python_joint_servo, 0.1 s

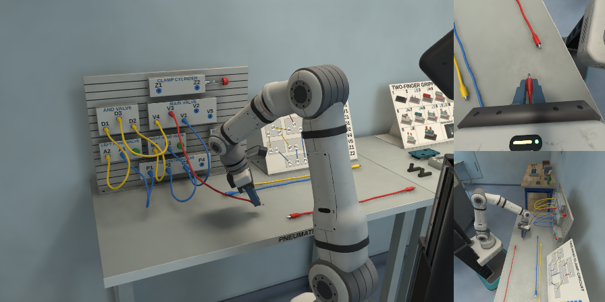R joints 40 11 116 -25 68 137, 300 -311 50, -41 -16 -90, -28 96 -4, 13. Torso joints 340. Base. Camera 149 679 606, 22 -90 -37, -97 -24 0
arm.servo_j([0.691, 0.194, 2.031, -0.433, 1.184, 2.393])
arm.gripper.move(0.013)
torso.move(0.340)
base.move(0.000, 0.000, 0.000)

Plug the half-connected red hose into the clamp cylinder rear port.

arm.servo_j([0.636, 0.174, 1.926, -0.453, 1.269, 2.267])
arm.gripper.move(0.000)
